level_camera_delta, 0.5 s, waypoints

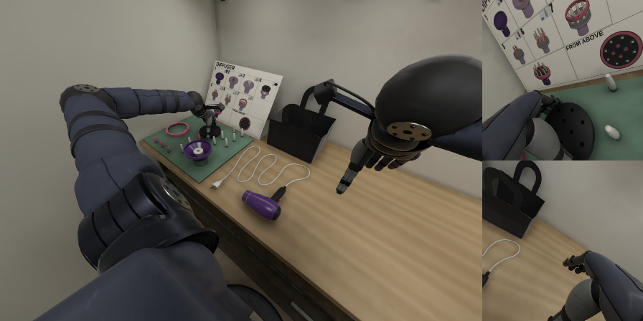R 241 261 227, 0 100 0, 76 0 65, 96, tips 15 -12 123, 21 106 124, 4 106 125, -13 107 122, -28 104 102. L -152 464 696, 0 100 0, -13 0 -99, 96, tips 15 13 123, 21 -106 124, 4 -106 125, -13 -102 122, -28 -99 105. Base. Head 49 44. Camera 496, 0 70 71, 100 0 0

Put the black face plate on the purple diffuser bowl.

R500500500 L500408488500500500493t500472505i499513504m500509501r500503501l500500500 B500500500
